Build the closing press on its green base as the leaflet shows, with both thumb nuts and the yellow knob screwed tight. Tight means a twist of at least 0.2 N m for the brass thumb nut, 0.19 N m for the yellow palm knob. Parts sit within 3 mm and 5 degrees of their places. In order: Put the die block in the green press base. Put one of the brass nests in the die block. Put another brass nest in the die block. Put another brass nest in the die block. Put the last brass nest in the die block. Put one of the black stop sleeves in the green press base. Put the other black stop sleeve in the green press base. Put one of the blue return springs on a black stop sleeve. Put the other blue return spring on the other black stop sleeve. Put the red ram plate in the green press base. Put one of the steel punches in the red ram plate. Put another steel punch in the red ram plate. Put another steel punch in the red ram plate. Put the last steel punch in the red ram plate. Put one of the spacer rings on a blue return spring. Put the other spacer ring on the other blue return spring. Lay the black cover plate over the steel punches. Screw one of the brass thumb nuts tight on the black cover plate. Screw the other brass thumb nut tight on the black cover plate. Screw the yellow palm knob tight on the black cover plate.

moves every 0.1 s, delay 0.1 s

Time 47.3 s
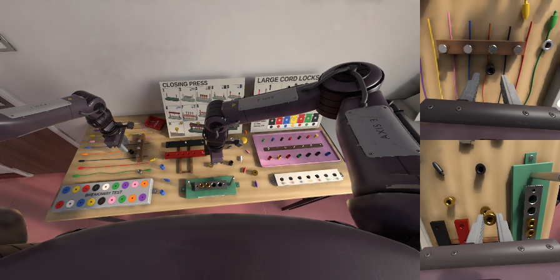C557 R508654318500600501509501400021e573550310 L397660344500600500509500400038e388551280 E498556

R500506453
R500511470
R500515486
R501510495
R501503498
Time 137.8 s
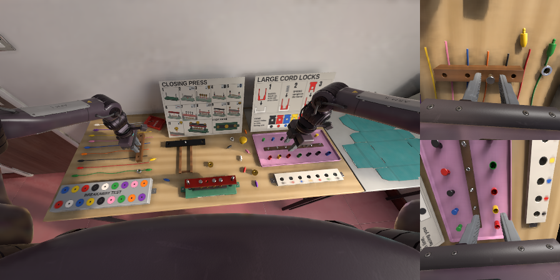C557 R596649338500600500508500400037e622546276 L409665345500600500508500400032e392552285 E498556

hold
hold
hold
hold
hold
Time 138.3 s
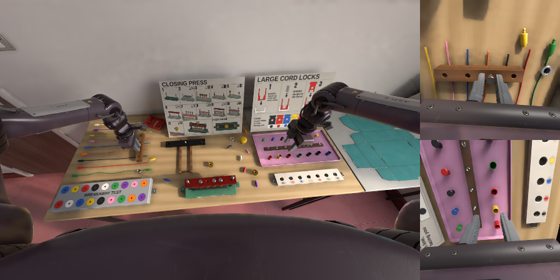C557 R596649338500600500508500400037e622546276 L409665345500600500508500400015e392552285 E498556

hold
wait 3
L500487499
L500475498
L502467497
L507465495
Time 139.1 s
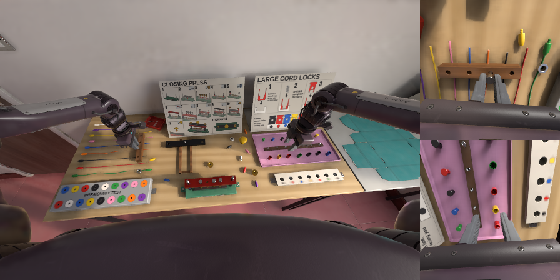C557 R596649338500600500508500400037e622546276 L409660345500600500508500400014e391550283 E498556

L519473489
L532484482
L543490476
L550492473e504496505
L552494471e509496510
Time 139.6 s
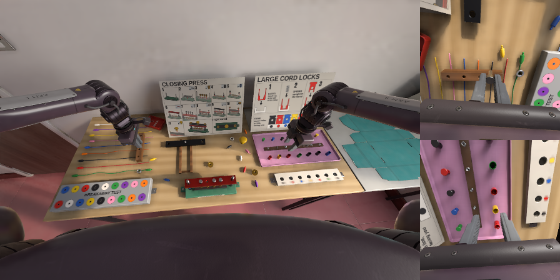C557 R596649338500600500508500400037e622546277 L423647338500600500508500400014e388545280 E498556

L552493472
L551493471
L551493472
L551494471
L551494471e529498524
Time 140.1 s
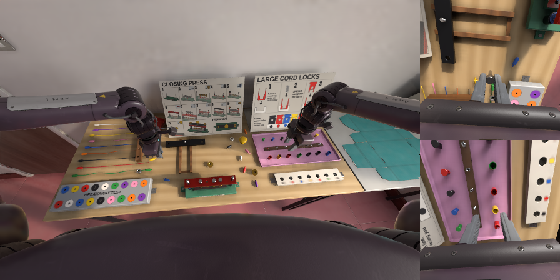C557 R596649338500600500508500400037e621546277 L451644323500600500508500400014e394544287 E498556

L551493472
L551493472
L551493472
L551494472e548491523
L548496473e550489519
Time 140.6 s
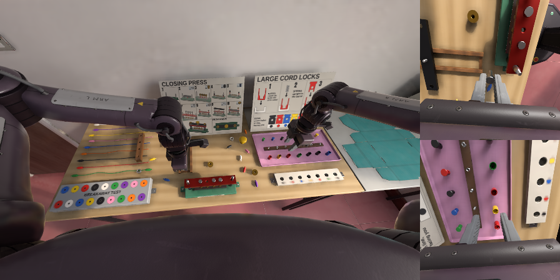C557 R595649338500600500508500400037e621546277 L479640307500600500508500400014e411544299 E498556

L541499476e543499514
L529505482e531507509
L517508489
L506507495
hold
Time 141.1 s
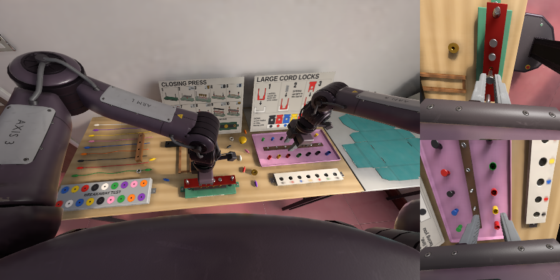C557 R595649338500600500508500400037e621546277 L498642297500600500508500400014e432544307 E498556

hold
hold
hold
L500500499
L499502499
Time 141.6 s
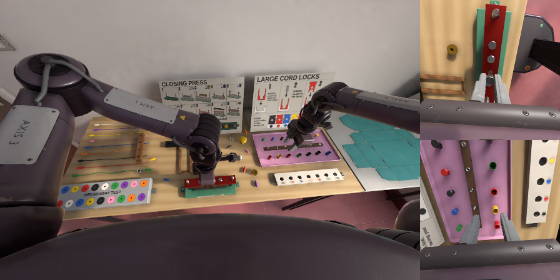C557 R595649338500600500508500400037e621546277 L499642297500600500508500400014e432544307 E498556

L499504499
L499504499
L499504499
L499504499
L500505499
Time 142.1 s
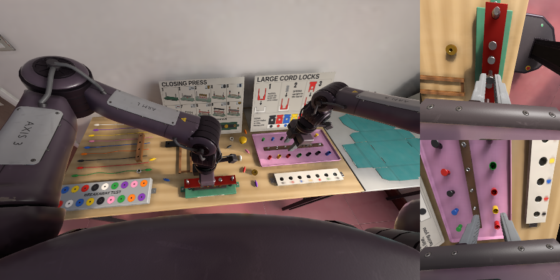C557 R595649338500600500508500400037e621546277 L499645297500600500508500400014e433545307 E498556

L500505499
L500504498
L500504498
L500505499
L499505499
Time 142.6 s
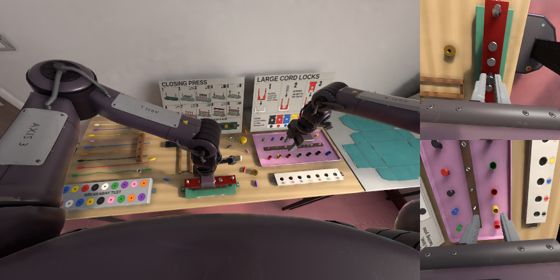C557 R595649338500600500508500400037e621546277 L499647297500600500508500400014e434547307 E498556

L499504499
L500504499
L500505499
L500504499
L500503499
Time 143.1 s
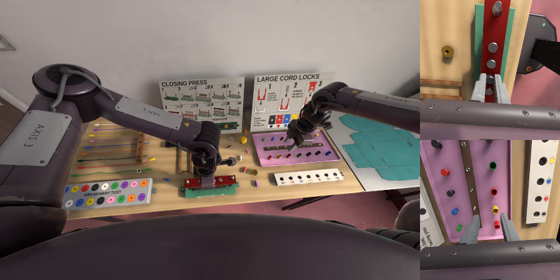C557 R595649338500600500508500400037e621546277 L499650297500600500508500400014e434549307 E498556

L500502499500500500515
L500501499500500500514
hold
hold
hold
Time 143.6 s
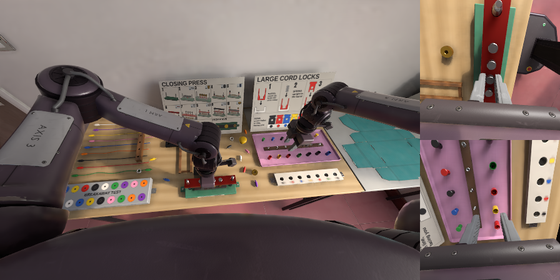C557 R595649338500600500508500400037e621546277 L499651297500600500508500400023e434550307 E498556

hold
L498500498
hold
hold
hold
R490500503 L497490499
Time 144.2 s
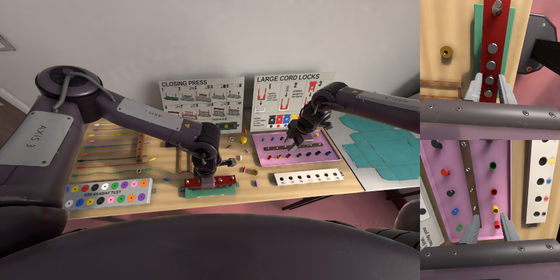C557 R595649338500600500508500400037e621546277 L499651297500600500508500400028e434550307 E498556

R478502507 L492482498
R464504513 L480486496
R455506517 L467495495500500500510e471492493
R449507519 L453502496e458494487
R448507520 L445506499e448497480
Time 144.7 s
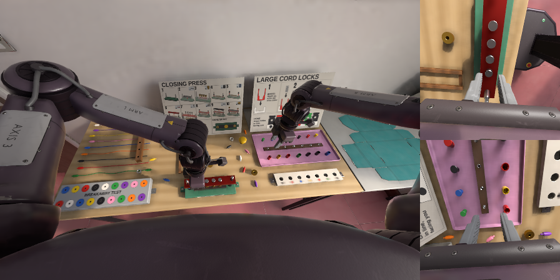C557 R579653345500600500508500400037e613548286 L489647295500600500508500400028e425547305 E498556

R449507519 L442508503e447500474
R449506519 L443508507e448499469
R449507519 L444509512e453499466
R450507519 L445509516e458504464
R453506519 L446509519e462510462
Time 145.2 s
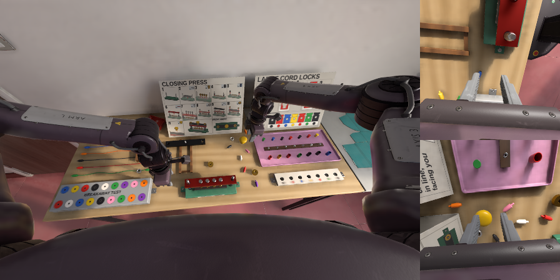C557 R551656356500600499508499400037e594552302 L458651300500600500508500400038e398545290 E498556

R459505516 L446510519e467513462
R470504511 L446509520e474511466
R481502507 L447508520e483504473
R492502502 L451509518e489501481
L457507517
